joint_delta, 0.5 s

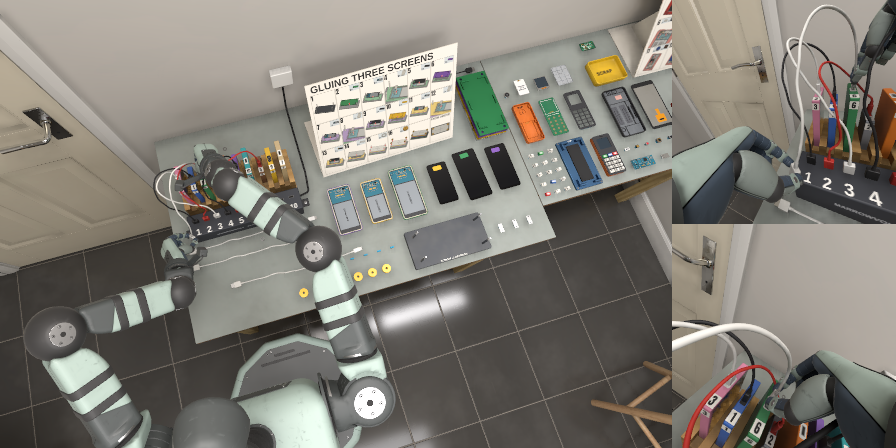R joints 106 3 72 50 48 -2 -25, 690 27 195, 4 38 -93, 100 -6 2, 2, tips 13 28 104, 14 47 105, 5 38 53, -8 36 47. L joints 122 16 48 120 61 37 69, 536 101 126, 44 -43 -79, -70 -71 0, 5, tips 13 -27 104, 14 -51 105, 5 -38 52, -8 -36 47. Torso joints 695. Base. Camera 181 -162 1253, 25 -10 -96, -28 -96 2

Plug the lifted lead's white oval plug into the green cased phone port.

R496502498504498503500498t502521492i503479490m500500500r500500500 L500500500498499499498495t502490497i501510497r500500500 B500500500
